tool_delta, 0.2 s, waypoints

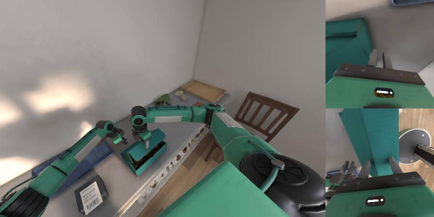R -111 556 386, 0 100 0, 72 0 -70, 56. L -261 666 473, 30 93 20, -50 -3 86, 18. Base. Camera 764, 0 62 78, 100 0 0

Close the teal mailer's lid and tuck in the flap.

R500500500500500500499 L471496549502500502500 B500500500
